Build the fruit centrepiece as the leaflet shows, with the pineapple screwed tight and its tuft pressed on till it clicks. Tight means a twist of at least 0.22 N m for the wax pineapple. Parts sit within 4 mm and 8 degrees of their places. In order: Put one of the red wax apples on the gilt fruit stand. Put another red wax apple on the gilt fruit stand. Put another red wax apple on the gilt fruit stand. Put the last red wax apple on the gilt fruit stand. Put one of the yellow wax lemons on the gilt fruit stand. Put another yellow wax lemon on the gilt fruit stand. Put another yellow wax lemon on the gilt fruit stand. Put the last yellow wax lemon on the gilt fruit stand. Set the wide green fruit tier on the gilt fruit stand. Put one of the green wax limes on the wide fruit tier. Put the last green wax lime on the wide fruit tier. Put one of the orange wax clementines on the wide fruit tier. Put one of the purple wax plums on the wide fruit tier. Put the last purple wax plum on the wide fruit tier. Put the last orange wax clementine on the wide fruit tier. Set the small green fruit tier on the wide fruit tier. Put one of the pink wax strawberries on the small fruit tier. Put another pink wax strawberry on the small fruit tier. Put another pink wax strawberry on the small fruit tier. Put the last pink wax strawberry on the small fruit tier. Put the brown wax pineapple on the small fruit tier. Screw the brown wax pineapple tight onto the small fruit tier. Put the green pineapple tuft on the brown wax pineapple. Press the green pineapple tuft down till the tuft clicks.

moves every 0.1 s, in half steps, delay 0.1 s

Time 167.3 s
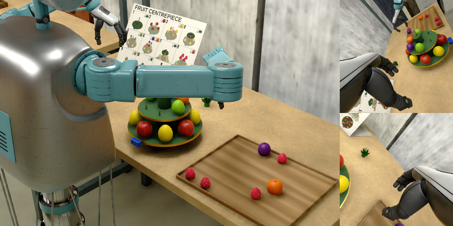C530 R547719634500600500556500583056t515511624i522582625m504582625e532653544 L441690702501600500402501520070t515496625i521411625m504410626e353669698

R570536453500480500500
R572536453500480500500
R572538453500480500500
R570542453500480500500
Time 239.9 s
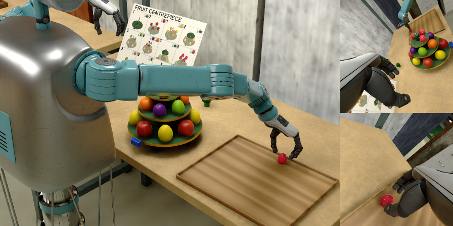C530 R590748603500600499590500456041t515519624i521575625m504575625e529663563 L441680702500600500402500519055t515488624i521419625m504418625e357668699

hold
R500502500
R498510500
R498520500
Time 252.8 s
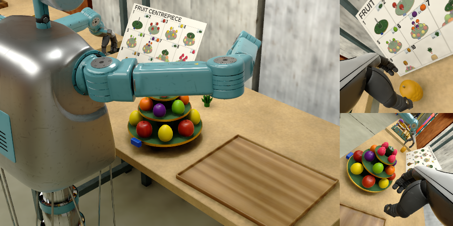C530 R537703621500600500441500581042t515518624i521575626m504575625e532647537 L430736773500600500463500407075t515498624i521409625m505408625e375681695

R522508474500464500500 L500548502
R522508474500464500500 L500542500
R522508474500466500500 L500536500
R522508474500468500500 L500528500
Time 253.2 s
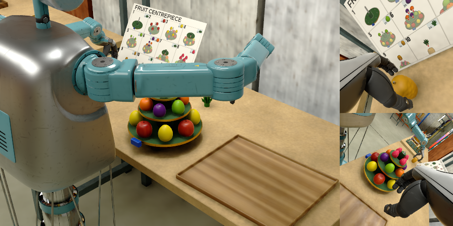C530 R541704616500600501424499565042t515518624i521575626m504575625e532649539 L430744773500600500464500407075t515498624i521409625m505408625e378683694

R520508477498472500500e501498520 L500520500
R513504485498482500500 L500512500e504500500
R504500496
hold
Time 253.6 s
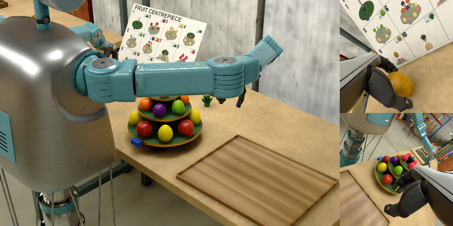C530 R545705612499600500414499552042t515518624i521575626m504575625e532648543 L430748774500600500464500407075t515498624i521409625m505408625e380683693

hold
Lt500496500i500504500m500503500
Lt500494500i500506500m500505500
Lt500494500i500506500
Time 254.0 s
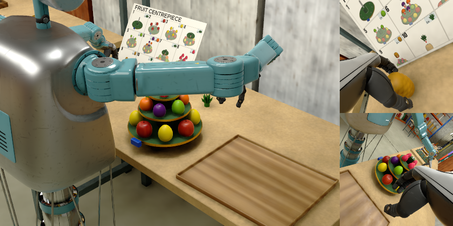C530 R545705612499600500415499552042t515518624i521575626m504575625e532648543 L430748774500600500464500407069t515496624i521412625m505410625e380683693

L500500500t500494500i500506500m500505500
Lt500495500i500506500m500505500
Lt500495500i500506500m500505500
Lt500495500i500505500m500505500
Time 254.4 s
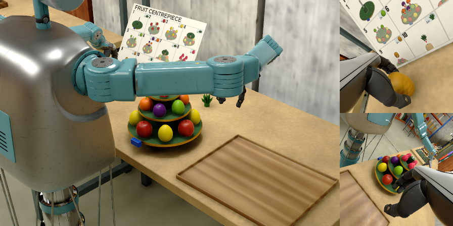C530 R545705612499600500415499552042t515518624i521575626m504575625e532648543 L430748774500600500464500407058t515490624i521418625m505416625e380683693

Lt500496500i500505500m500505500
Lt500496500i500505500m500505500
Lt500496500i501500500m499505500
Lt500501500i500499500m499505500
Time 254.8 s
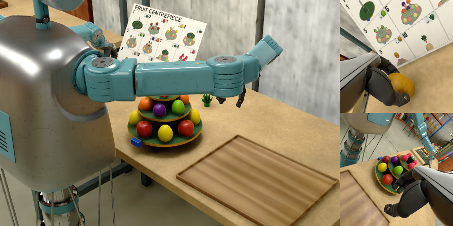C530 R545705612499600500415499552042t515518624i521575626m504575625e532648543 L430748774500600500464500407049t515486624i521422625m505421625e380683693

Lt500499500i500501500m500501500
Lt500489499i500508499m500503499
Lt501477496i500515498m501506498
Lt502470493i499518496m500510497
L500498500
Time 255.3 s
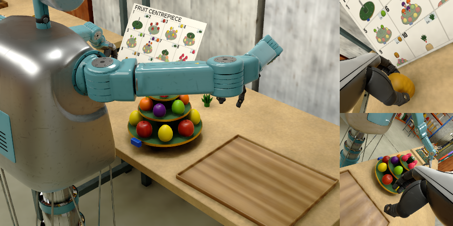C530 R545705612499600500415499552042t515518624i521575626m504575625e532648543 L430748773500600500464500407046t515485624i521424625m504423625e380683693

L500486502t502470493i499519496m500512497
L498470502t502471493
L498454500
L498442496m501511497
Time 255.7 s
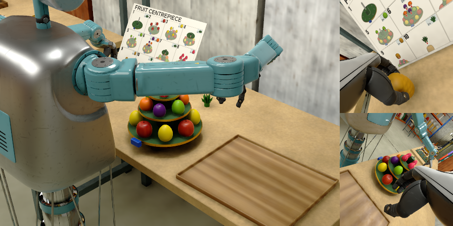C530 R545705612499600500415499552042t515518624i521575626m504575625e532648543 L430745774500600500464500407045t515484624i521425625m503423625e379683694

L505428486
L512420475
L519420459
L526426446500498500500
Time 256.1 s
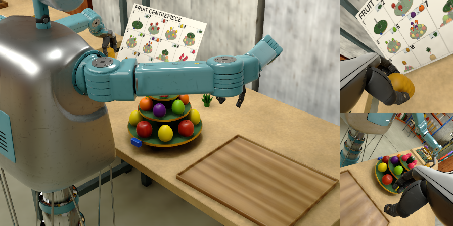C530 R545705612499600500415499552042t515518624i521575626m504575625e532648543 L431729770500600500464500407045t515484624i521425625m504424625e370680696

L531434436500494500500
L531442432498494500500e490490505
L533444428498494500500
L534444424498494500500
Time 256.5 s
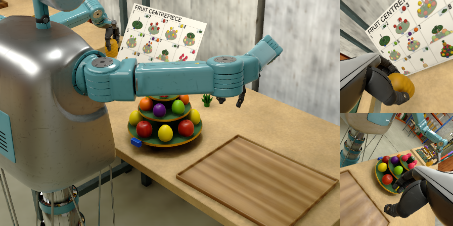C530 R545706612499600500415499552042t515518624i521575626m504575625e532649543 L437715757500600501467501406045t515484624i521425625m504424625e366679696

L536444420498492502500
L536442420500492502500
L536442422500494500500
L538446425498494500500
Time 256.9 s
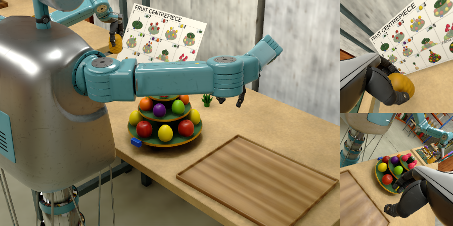C530 R545705612499600500415499552042t515518624i521575626m504575625e532649543 L443705742500600501472501404045t515484624i521425625m504424625e369678697

L538444425498494500500
L540444423498492500500
L540448423498492500500e558476500
L542456421498494502500e554462504
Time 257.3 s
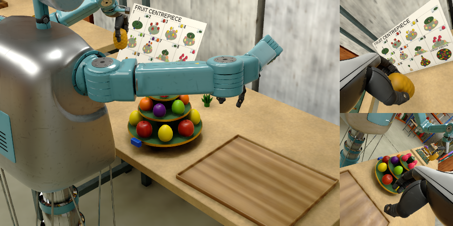C530 R545705612499600500415500552042t515518624i521575626m504575625e532649543 L450693726500600501477501403045t515484624i522425625m504424625e378676697

L544466419500494502500e550450506
L546474419500494500500e546436505
L546482417500494500500e544424503
L544488415498492500500e548422498
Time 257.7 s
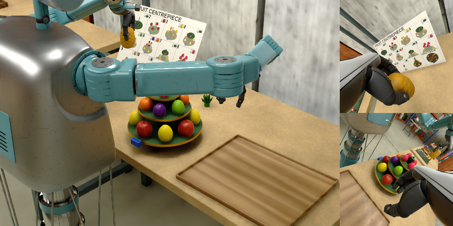C530 R545705612499600500415500552042t515518624i521575626m504575625e532648543 L459686709500600501481501402045t515484624i522425625m504424625e388666698

L544492417498492500500e555430490
L546492419498494500500e562440480
L548494417498494500500e566446471
L548494415500494500500e569444463
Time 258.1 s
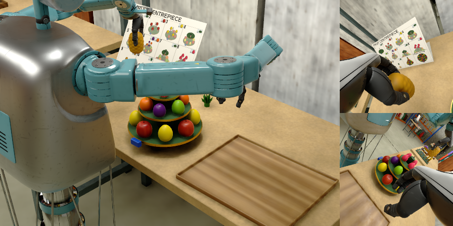C530 R545706612499600500415500552042t515518624i521575626m504575625e532649543 L468684691500600500487500401044t515484624i522425625m504424625e400651695

L550496415500494500500e569442455
L550496415500492500500e568442447
Re500502500 L548492415498492500500e565438439
L544494415498494500500e559438432
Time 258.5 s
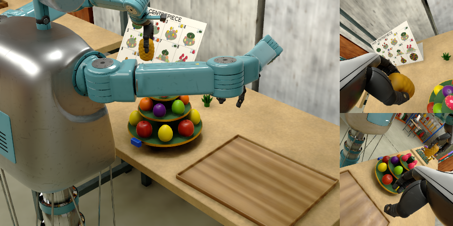C530 R545705612499600500415500552042t515518624i521575626m504575625e532649543 L479683673499600501492501400044t515484624i522425625m504424625e415639686

L544496419500494500500e555454430
L542500423500494500500e553480432
L537508435
R500500500 L530514448500498498500
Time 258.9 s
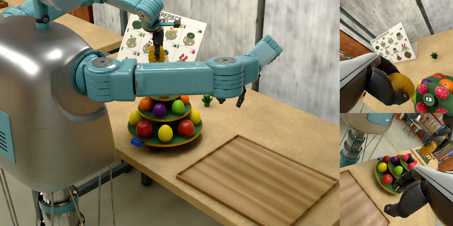C530 R545706612499600500415500552042t515518624i521575626m504575625e532649543 L489683654499600500497500400044t515484624i522425625m504424625e429631668

L518520469
L507524486
L500518498
hold
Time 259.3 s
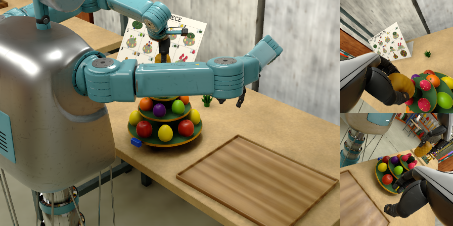C530 R545705612499600500415500552042t515518624i521575626m504575625e532649543 L492687648500600500498500400044t515484624i522425625m504424625e432634664

hold
hold
L504500502
L506502504
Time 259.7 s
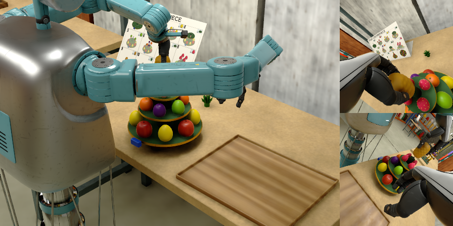C530 R545705612499600500415499552042t515518624i521575626m504575625e532649543 L492687649500600500498500400044t515484624i522425625m504424625e432634665

L504504502
L500504500
hold
hold
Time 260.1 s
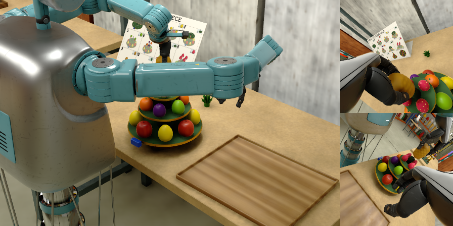C530 R545705612499600500415499552042t515518624i521575626m504575625e532649543 L493688649500600500498500400044t515484624i522425625m504424625e432634665

L500500500
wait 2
L500502500
L500504500
L500504498
L500504498
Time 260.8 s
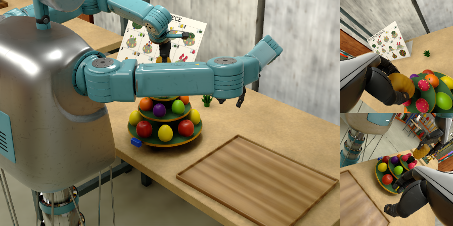C530 R545705612499600500415500552042t515518624i521575626m504575625e532649543 L493689649500600500498500400044t515484624i522425625m504424625e432635665

L500504500
L500506502
hold
hold
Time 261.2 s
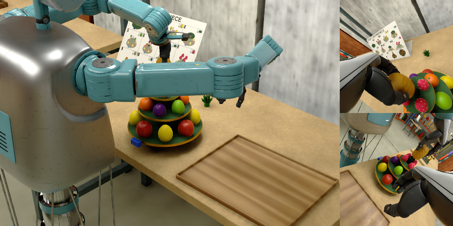C530 R545705612499600500415499552042t515518624i521575626m504575625e532649543 L493690649500600500498500400044t515484624i522425625m504424625e433635665

hold
L500500500
hold
L500502500
L500504500
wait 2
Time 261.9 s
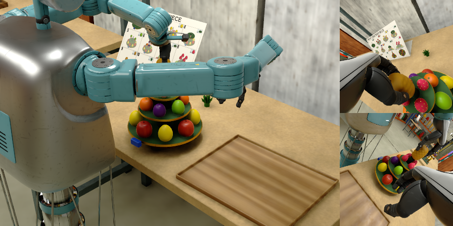C530 R545705612499600500415499552042t515518624i521575626m504575625e532649543 L493691649500600500498500400044t515484624i522425625m504424625e433636665

L500502500
hold
L500504500
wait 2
L500504500500516502500t501475495i498516497m502509498
L500504498500532502500t501478495i498514497m502508498
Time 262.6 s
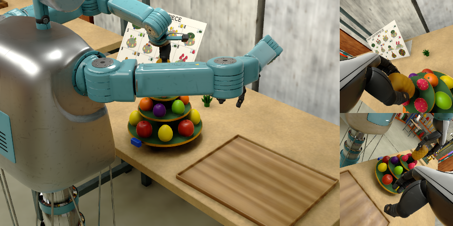C530 R545705612499600500415499552042t515518624i521575626m504575625e532649543 L493691649500600500494500400045t515484624i521425625m504424625e432636666

L500504498500540500500t500480497i498512498
L500506498500540500500t500482497i499512498m501507499
L500504498500540500500t500483497i499511498m501506499e482508529
L500504498500540500500i499510499e480514531
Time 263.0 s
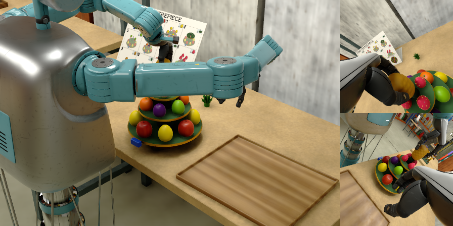C530 R545705612499600500415499552042t515518624i521575626m504575625e532649543 L493691649500600500466500406045t515485624i521424625m505423626e428635671

L498504498500540500500t501484498
L498504498500540500500t501485498i499509499
L500504498500540502500
L500504498500540502500
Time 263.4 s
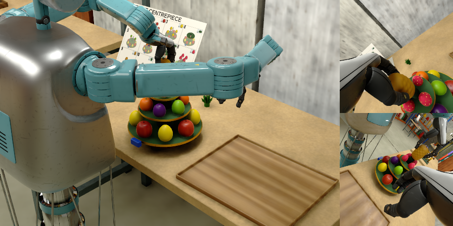C530 R545705612499600500415499552042t515518624i521575626m504575625e532649543 L493691648500600500444500417046t515485624i520424626m505423626e425636676

L500504498500540500500
L498504498500540500500t500485498m500505499
L498504498500540500500
L498504498500540500500e474502522
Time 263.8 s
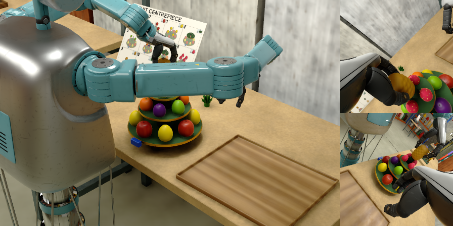C530 R545705612499600500415499552042t515518624i521575626m504575625e532649543 L492691648500600501423500436046t515485624i520424626m505423626e420637681

L498504498500540500500e474504522
L498506498500540500500e474504520
L498506498500540502500
L498506498500540502500
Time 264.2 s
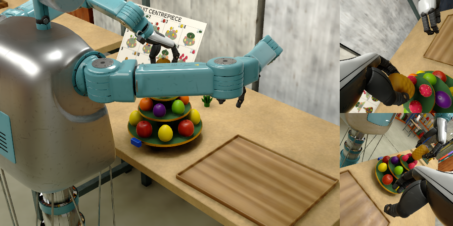C530 R545705612499600500415500552042t515518624i521575626m504575625e532649543 L492691648500600501408501461046t515485624i520424626m504423626e414638686

L498506498498540500500
L498504498498540500500
L498504498500540500500
L498504500500536500500
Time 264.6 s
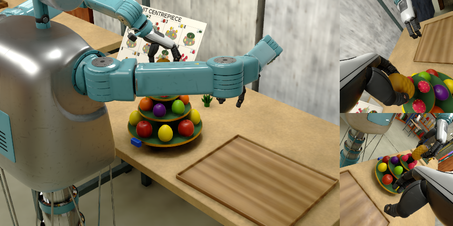C530 R545705612499600500415500552042t515518624i521575626m504575625e532649543 L492691647500600501400500492046t514485624i520424626m504423626e409640690

L498504500500524500500
hold
hold
hold
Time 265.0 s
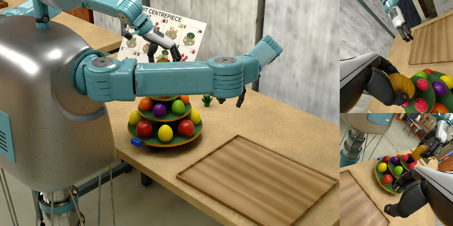C530 R545705612499600500415500552042t515518624i521575626m504575625e532649543 L492691647501600501400501502046t515485624i520424626m504423626e407641691

L500504500500516502500
L498504500500532502500
L498506500498538500500
L498506500498538500500
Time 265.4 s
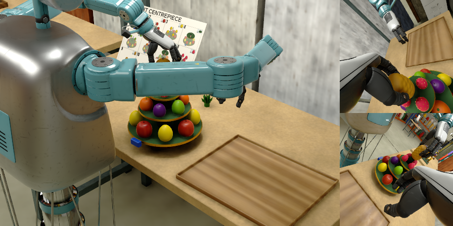C530 R545705612499600500415500552042t515518624i521575626m504575625e532649543 L491691647501600501402500520046t515485624i520424626m504423626e406643692

L498504500500538500500
L500504500500540502500
L500504500500540502500
L498504498500540500500e508514497
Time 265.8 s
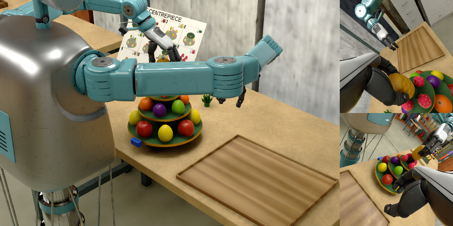C530 R545705612499600500415500552042t515518624i521575626m504575625e532649543 L491691647500600500410500543046t515485624i520425626m504423626e406645692

L498504498500540500500e508514497
L498504500500540500500e512518495
L498504500500538500500e517520491
L498504500500538500500e519516489
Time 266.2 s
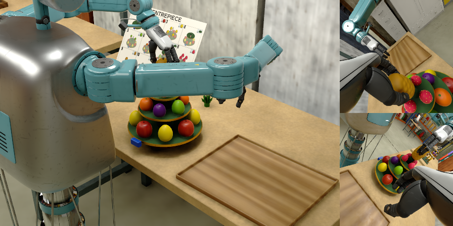C530 R545705612499600500415500552042t515518624i521575626m504575625e532649543 L491691648501600501428500569046t515485624i520425626m504423626e408649691

L498504498500540502500
L500504498500540502500
L500504498500540500500
L500504498500540500500
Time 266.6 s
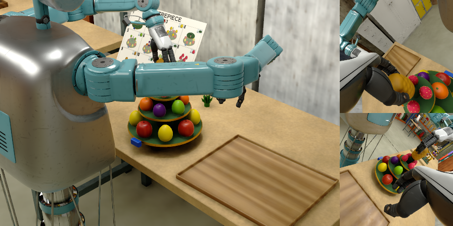C530 R545705612499600500415500552042t515518624i521575626m504575625e532649543 L490691648500600500447500585046t515485624i520425626m504423626e412651689

L500504498500540502500
L500504498500540502500
L498504498500540500500
L498504498500540500500
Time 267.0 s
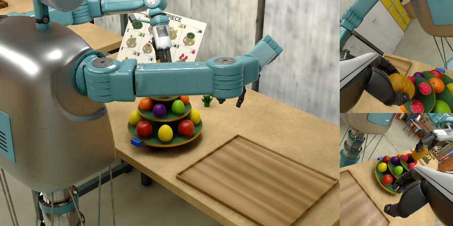C530 R545705612500600500415500552042t515518624i521575626m504575625e532649543 L490691648500600500473500596046t515486624i520425626m504424626e417653684

L500504500500538500500
L500504500500540500500
L500504500500540500500e533490466
L500504500500540502500e533480462
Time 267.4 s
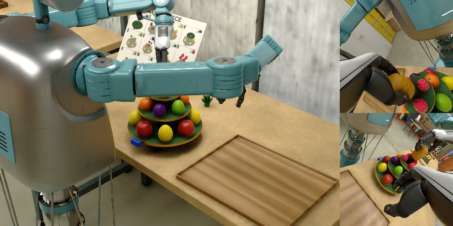C530 R545705612500600500415500552042t515518624i521575626m504575625e532649543 L490691648501600500501500600046t515485624i520425626m504424626e423653679

L500504500500540502500e533474460
L500504500500536500500e531476462
L500504498500524500500e520486473
hold
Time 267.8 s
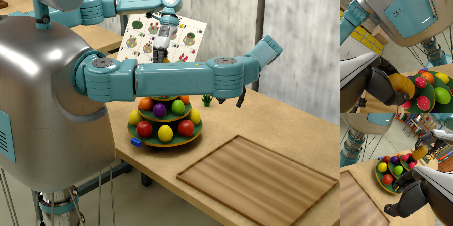C530 R545705612500600500415500552042t515518624i521575626m504575625e532649543 L490691649501600499527500596046t515486624i520425626m505424626e431647670

Lt499485498i501508499
hold
Lt499489499i500506499m500503499
Lt500496500i499502500m500501500
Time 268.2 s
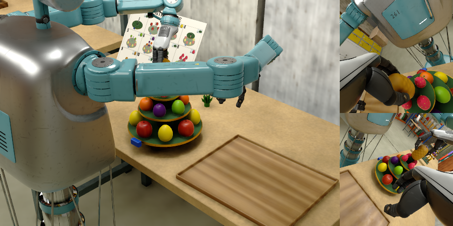C530 R545705612499600500415500552042t515518624i521575626m504575625e532649543 L490691649501600500528500596047t515486624i520425626m504424625e431647670

Lt500501500i499499500m500499500
Lt500501500i499498500m500498500
Lt500501500i500498500m500498500
Lt500501500i500497500m500497500
Lt500504500i500493500m500494500
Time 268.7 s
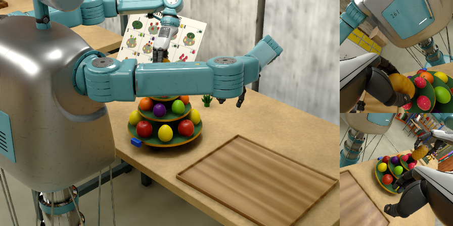C530 R545705612499600500415500552042t515518624i521575626m504575625e532649543 L490691649500600499528500596051t515489624i520423626m504422626e431647670

Lt500510500i500488500m500489500
Lt500514500i501487500m500488500
Lt500508500
Lt500502500
